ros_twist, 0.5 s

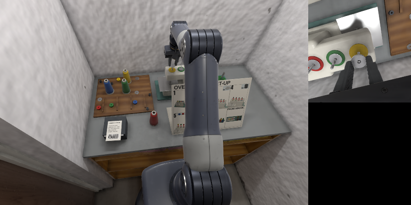R 701 -54 233, 13 0 -99, -1 100 0, 27. Base. Head -7 54. Camera 15 144 818, 58 -7 -81, -13 -99 0

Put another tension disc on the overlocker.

twist: {linear: {x: -0.001, y: 0.000, z: -0.016}, angular: {x: 0.00, y: 0.00, z: 0.00}}
gripper: {position: 0.000}
cmd_vel: {linear: {x: 0.000, y: 0.000}, angular: {z: 0.000}}
head: {pan: 0.00, tilt: 0.00}
